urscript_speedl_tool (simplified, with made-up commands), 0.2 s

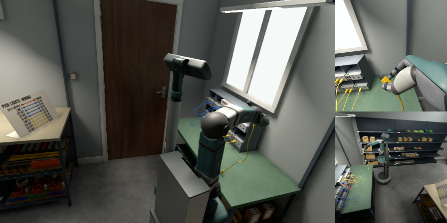R 577 477 977, 1 68 73, 100 4 -5, 6, tips 18 30 125, 16 56 126, 7 45 62. Base. Camera 918, 4 41 91, 100 -10 0

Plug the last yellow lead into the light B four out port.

speedl(in_tool([0.158, -0.017, -0.164, 0.11, -0.12, 0.27]), a=5)
rq_move(255)
set_thumb([0.000, 0.015, -0.005])
set_index([0.007, -0.022, -0.008])
set_middle([0.000, 0.000, 0.000])
set_base([0.000, 0.000, 0.00])
